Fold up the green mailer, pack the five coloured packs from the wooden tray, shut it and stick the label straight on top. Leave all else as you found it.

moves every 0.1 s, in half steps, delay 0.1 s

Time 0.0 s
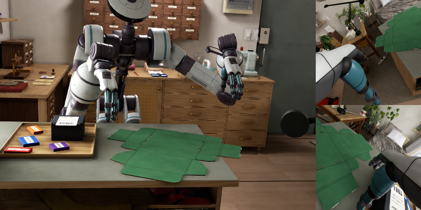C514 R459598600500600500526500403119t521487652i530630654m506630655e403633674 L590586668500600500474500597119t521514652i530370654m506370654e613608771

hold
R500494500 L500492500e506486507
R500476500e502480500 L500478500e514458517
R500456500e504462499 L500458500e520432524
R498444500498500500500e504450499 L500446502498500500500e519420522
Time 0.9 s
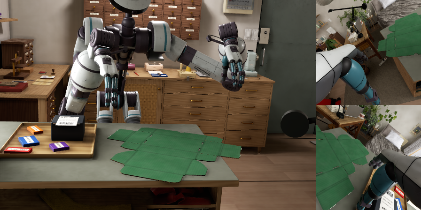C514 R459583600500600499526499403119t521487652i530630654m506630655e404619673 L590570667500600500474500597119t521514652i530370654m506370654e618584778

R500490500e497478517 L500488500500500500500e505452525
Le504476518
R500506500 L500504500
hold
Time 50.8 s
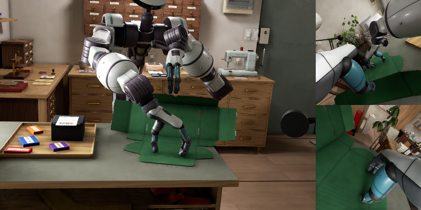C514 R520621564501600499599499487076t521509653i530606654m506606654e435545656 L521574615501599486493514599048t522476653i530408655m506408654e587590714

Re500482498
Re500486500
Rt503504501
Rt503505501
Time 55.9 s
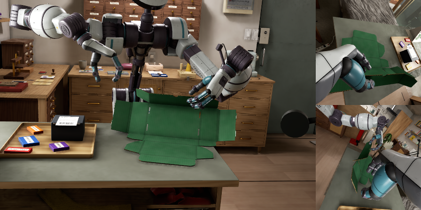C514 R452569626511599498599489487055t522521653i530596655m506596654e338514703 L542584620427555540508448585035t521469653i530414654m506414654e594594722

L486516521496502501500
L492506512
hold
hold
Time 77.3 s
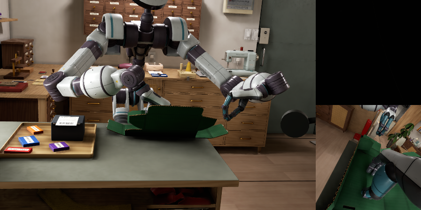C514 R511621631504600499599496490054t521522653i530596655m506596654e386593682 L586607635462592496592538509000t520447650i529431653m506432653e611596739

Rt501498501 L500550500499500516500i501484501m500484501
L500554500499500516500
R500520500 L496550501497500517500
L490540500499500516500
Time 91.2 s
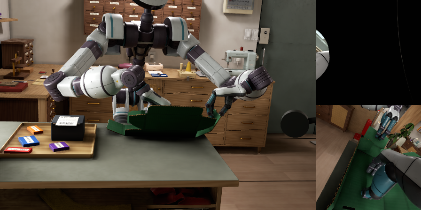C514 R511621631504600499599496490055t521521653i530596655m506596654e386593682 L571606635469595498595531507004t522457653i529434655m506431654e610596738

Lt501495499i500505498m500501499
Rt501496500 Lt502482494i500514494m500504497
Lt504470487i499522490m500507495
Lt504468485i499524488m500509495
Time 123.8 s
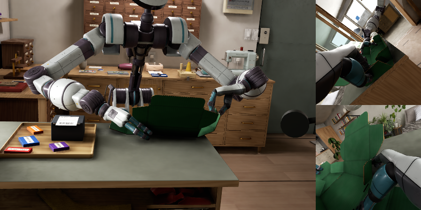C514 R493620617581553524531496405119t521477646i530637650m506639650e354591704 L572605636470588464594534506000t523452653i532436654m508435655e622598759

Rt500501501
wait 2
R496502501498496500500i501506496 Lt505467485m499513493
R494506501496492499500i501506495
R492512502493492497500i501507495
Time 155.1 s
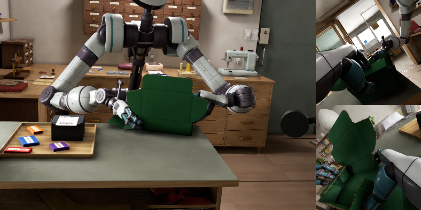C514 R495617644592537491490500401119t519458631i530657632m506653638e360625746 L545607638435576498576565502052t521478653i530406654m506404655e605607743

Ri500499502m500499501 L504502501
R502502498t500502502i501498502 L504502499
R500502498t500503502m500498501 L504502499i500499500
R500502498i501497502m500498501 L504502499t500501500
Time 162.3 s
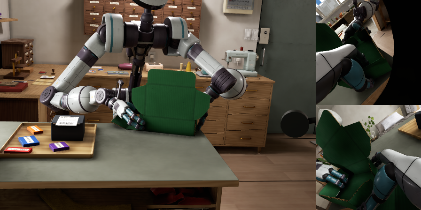C514 R495618645592538490490500401119t521473643i530642645m506639649e360625748 L548621638501600500599499487029t522465652i530416654m506414654e609589732

Rt499499499i500502499m500502499 Li500509498m500503499
Rt498498499i500502498 Lt501488497i500510498m500504499
Rt500498499m500502498 Lt501488497
Rt501496498i500504497m500504497 Lt501487497i500511497m500504499
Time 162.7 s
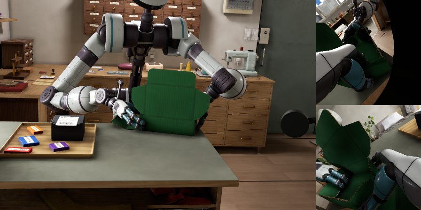C514 R495618645592538490490500401119t520471642i530644643m506641648e360625748 L548621638501600500599499487027t522463652i530417654m506415654e609589732

Rt501492496i500508494m500510492 Lt502486497i500512497m500505499
Rt501491493i500510492m500512490
Ri500507494m500510492 Lt502484496i499513497m500506499
Ri500503498m500505496 Lt502483495i499514496m500506498
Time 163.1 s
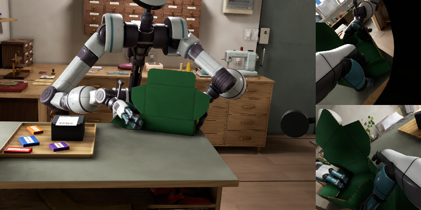C514 R495618645592538490490500401119t521461636i530653636m506653639e360626748 L548621638501600500599499487025t522462652i530417654m506416654e609589732

Lt502482495i499515496m500507498
R496500501 Lt502481495i500516496m500507498
R485498505
R469496509 Lt503480494i500518495m500508498
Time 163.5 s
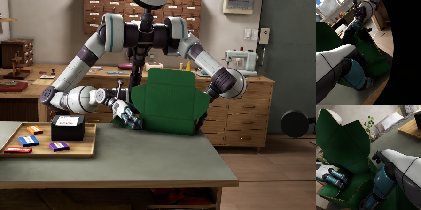C514 R493617645592538490490500401119t522462635i530654636m506654637e359625748 L548621638501600500599499487023t522461652i530418655m506416654e609589732

R450492513e444458514 Lt503479493i499519494m500509497
R436488518500498502500 Lt503478493i499519494m500510497
R433472523497494505500 Lt502478492i499518494m500508497
R443462529492488510500
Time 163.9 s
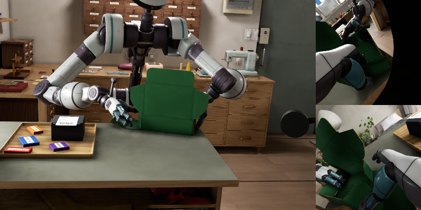C514 R482615649592539491491499400119t522462635i530654636m506654637e346613751 L548621638500600500599500487016t522457651i530422654m506420654e609590732

R466448534487482517500 Lt503478492i500519494m500508497
R487442534484478522500
R498438531482478522500 Lt503476491i500520493m500509497
R500440531484476522500 Lt503475491i499521493m501509497
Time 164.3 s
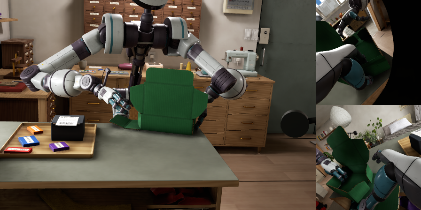C514 R477604656586551498505488401119t522462635i530654636m506654637e332592744 L548621638500600500599500487013t522456651i530423654m506421654e609590732

R502442530486478521500 Lt503474490i499521492m501510497
R500448527486480519500 Lt503473489i499522491m501510496
R500462520490486512500 Lt503473489i499523491m500511496
R499476513493490508500
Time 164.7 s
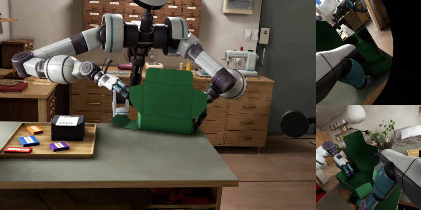C514 R477594662579562504520480404119t522462635i530654636m506654637e325573736 L548621638500600500599500487010t522454651i530424654m506422654e609590732

R499490506
hold
hold
hold
hold
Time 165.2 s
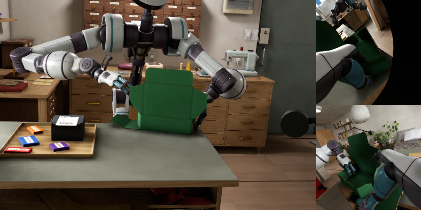C514 R477593663578563505522479405119t522462635i530654636m506654637e325570735 L548621638500600500599500487010t522454651i530424654m506423654e609590732

hold
L500498502
L503498503
hold
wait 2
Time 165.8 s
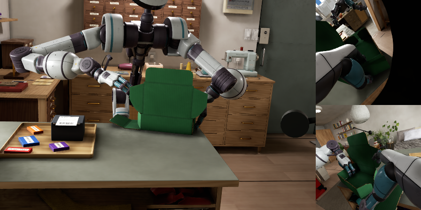C514 R477593663578563505522479405119t522462635i530654636m506654637e325570735 L549620638500600500599500487009t522454651i530424654m506423654e610590732

hold
Rt500503503i500496504m500498501
Rt504510509i500491510m500492507
Rt499517513i500482514m500491509
Rt498520513i500481513m500480515
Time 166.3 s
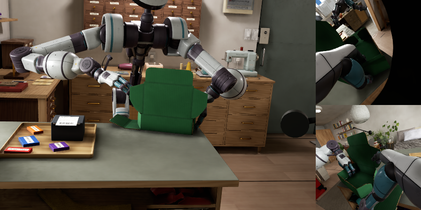C514 R477593663578563505522479405119t524470643i530646645m506648643e325570735 L549620638500600500599500487009t522454651i530424654m506423654e610590732

Rt500515509i500485508
Rt503509504i500491504m500486507
Rt500504501
Ri500498501
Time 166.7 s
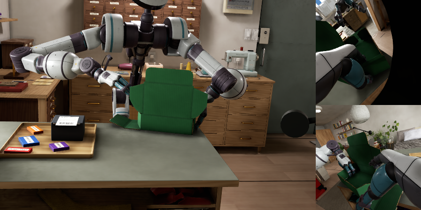C514 R477593663578563505522479405119t524486652i530630653m506631654e325570735 L549620638500600500599500487009t522454651i530424654m506423654e610590732

hold
R502500500t499507501i500496501m500498500 Li499523490m501511495
R507498496495496503500t500510501i500495501m500495500 L502500498500496500500
R515496493489494504500t500510501i500496500m500494500 L505498497500490500500
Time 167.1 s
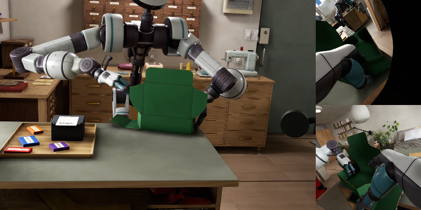C514 R477592662577563505523478405113t522492653i530623656m506628654e325571734 L549620638500600500599500488009t521453651i529425654m506423654e610590732

R528494490481488508500t500508501i500500499m500494500 L511498494500484500500
R538492488475484509500t500507500i500503498m500494500 L517498492500480500500
R544488484472482510500t500507500m500494500 L518500490500474500500
R545490482470482511500t500506500i500505498m500494500 L518502488498472500500
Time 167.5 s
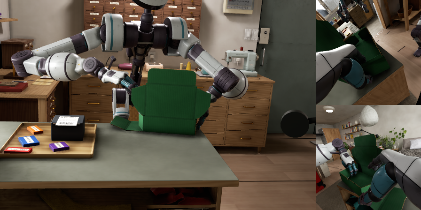C514 R484591660573569501534466413096t522502653i530618657m506620654e330576727 L552620637501600501600499501009t521453651i529425654m506423654e612590735

R545490482470480511500t500506500i500505498m500494500 L515502493498476500500
R546490484468480511500t500506500i500510497m500495500 L511500496498484500500
R546490486468480511500m500495500 L507500496500490500500
R546492486468482511500t500505500m500495500 L505500495500492500500
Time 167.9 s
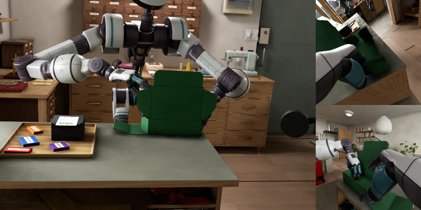C514 R493590656567574495549451428089t522509653i529622656m506614654e337580717 L554620635500600501599500514009t521453651i529425654m506423654e613591737

R548492486470482511500t500504500m500495500 L503500497498494498500
R550494485470480511500t500504500m500495500e538498447
R558494485468480511500t500504500m500495500e543498444 L500500500
R564496484467480509500t500504500m500495500e551508444
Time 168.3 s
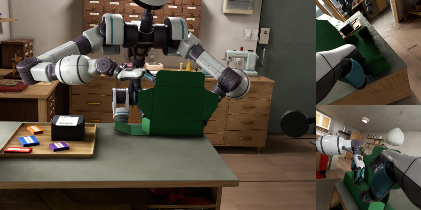C514 R504588653562578486562441448082t522513653i529623655m506608654e345581707 L554620635501600500599499517009t521453651i529425654m506423654e614591738

R579502487473484506500m500495500e566528445
R588510489478488503500t500502500m500495500e577544449
R595512494485492499500t500502500m500495500
R595518494489494496500t500502500m500495500
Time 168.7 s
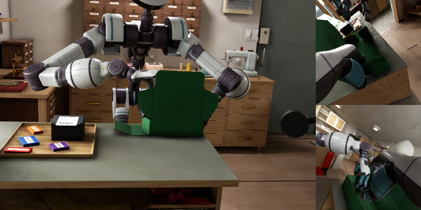C514 R521590650561577480568436465076t522516653i529623655m506602654e361588696 L554621635501600500599499517009t521453651i529425654m506423654e614591738

R595518496491494496500t500502500m500495500
R593518496491494496500t500502500m500495500
R591516497491496496500m500495500
R588518500491496496500t499502500m500495500
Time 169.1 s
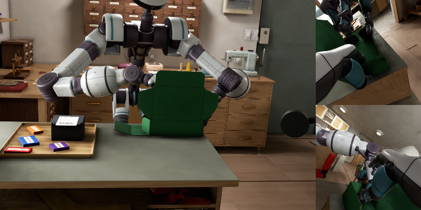C514 R541593649564574478568432472071t522518653i529623655m506595654e379599690 L554620635501600500599499517009t521453651i529425654m506423654e614591738

R570516501493498495500m500496500
R549510500495498497500t500502500m500496500
R524506499498500498500t500502500m499496501
Rt500502500m499496501
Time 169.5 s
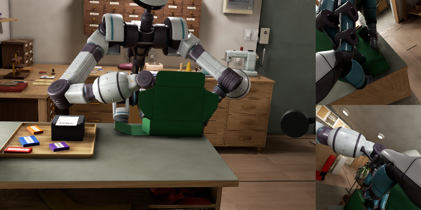C514 R552595649566571476567430476065t521520653i529623655m506589654e390604688 L555621635500600500599500517009t521453651i529425654m506423654e614591738

Rt500502500m499496501
R500502500t500502500m500495500
R500502500500500500500t500502500m500494500
Rt500502500m500494500
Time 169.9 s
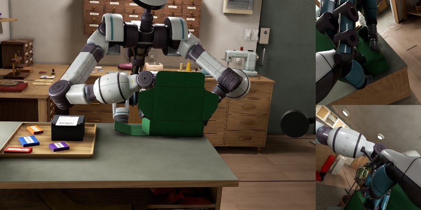C514 R552595649566571476567430476061t521522653i529623655m506584655e390605689 L554621635500600501599500517008t521453651i529425654m506423654e614591738

Rt500502500m500494500
Rt500502500m500494499
Rt500502500m500494499
Rt500502500m500494500
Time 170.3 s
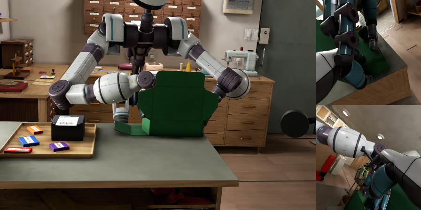C514 R552596649566571476567430476056t521524653i529623655m506578654e390605689 L554621635501600500599499517008t521453651i529425654m506423654e614591738

Rt500502500m500495500
Rt500502500m500495500
Rt500502500m500494500 Lt505475490i500522491m500512494
Rt500502500m500495500
